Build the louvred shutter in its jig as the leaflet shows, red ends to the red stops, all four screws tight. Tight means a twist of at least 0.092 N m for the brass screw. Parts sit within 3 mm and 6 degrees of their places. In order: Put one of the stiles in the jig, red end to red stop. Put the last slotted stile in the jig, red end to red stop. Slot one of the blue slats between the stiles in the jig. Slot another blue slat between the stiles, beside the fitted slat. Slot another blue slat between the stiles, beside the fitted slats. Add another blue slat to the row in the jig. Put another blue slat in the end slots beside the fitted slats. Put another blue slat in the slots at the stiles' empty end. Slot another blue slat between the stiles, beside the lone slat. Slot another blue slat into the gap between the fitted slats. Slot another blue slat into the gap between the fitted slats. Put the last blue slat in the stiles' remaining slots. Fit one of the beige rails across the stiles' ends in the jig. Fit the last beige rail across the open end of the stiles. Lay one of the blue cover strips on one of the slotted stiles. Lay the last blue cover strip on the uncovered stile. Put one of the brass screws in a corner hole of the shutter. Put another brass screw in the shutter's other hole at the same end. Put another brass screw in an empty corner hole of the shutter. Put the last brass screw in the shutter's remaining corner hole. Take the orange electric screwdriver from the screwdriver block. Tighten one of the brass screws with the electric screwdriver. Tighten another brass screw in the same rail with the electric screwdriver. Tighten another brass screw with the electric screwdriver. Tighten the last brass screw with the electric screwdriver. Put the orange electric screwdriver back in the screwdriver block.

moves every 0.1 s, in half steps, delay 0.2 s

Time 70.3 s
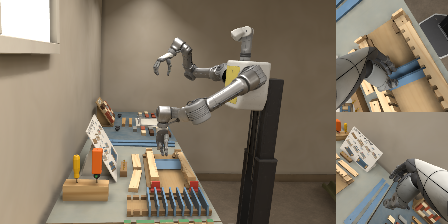C511 R493528752500600499406499467062t512512634i525590636m506589636r489590631e551527827 L504635644518580443525440424021t515468635i526431636m507431635r489457571e542560580

L489494395515464509500
L491496396515464509500
L489494397515464509500
L489494397513466510500
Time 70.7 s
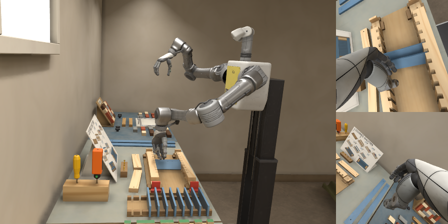C511 R493528752500600499406499467062t512512634i525590636m506589636r489590631e551527828 L502634627525586455544449427021t515468635i526431636m507431635r489457571e552559567

L490494399511466511500
L491494401510464513500e558478450
L491492401510464513500e557478456
L490494399510464513500
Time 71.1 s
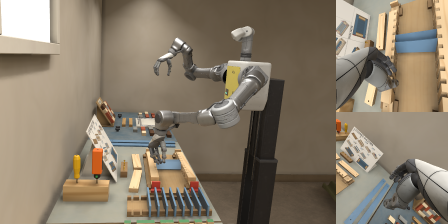C511 R493528752500600499406499467062t512512634i525590636m506589636r489590631e551527828 L499633607528591470565459436021t515468635i526431636m507431635r489457571e566556553

L492496398510464513500
L493498399508466514500
L496498400507466515500
L496500400507464515500
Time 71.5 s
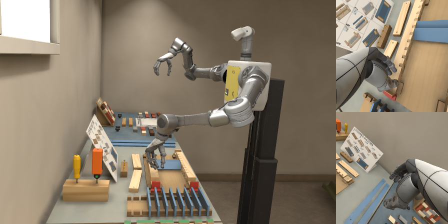C511 R493528752500600499406499467062t512512634i525590636m506589636r489590631e551527828 L497633584525596485584471455021t515468635i526431636m507431635r489457571e581551543

L493502402505464516500
L490502405503466518500
L487502401501464517500
L485502403501464517500
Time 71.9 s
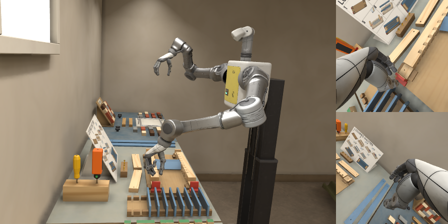C511 R493528752500600499406499467062t512512634i525590636m506589636r489590631e551527828 L494633565517598495595482476021t515468635i526431636m507431635r489457571e590550540

L488504406501466517500
L490508409501468517500
L491514419501472514500
L493520435501476512500
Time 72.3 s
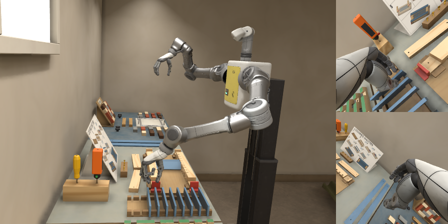C511 R493528752500600499406499467062t512512634i525590636m506589636r489590631e551527827 L491634547508600499600492497021t515468635i526431636m507431635r489457571e595551539

L494522456499484508500e497522510
L497520477499490506500
L498516494
L501512502498498501500
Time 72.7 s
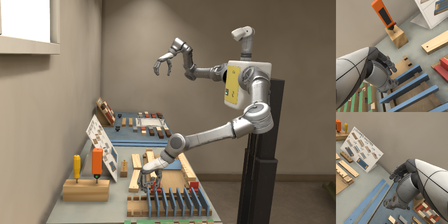C511 R493528752500600500406499467062t512512634i525590636m506589636r489590631e551527827 L489639535501600501599499513021t515468635i526431636m507431635r489457571e596556540

hold
hold
hold
hold
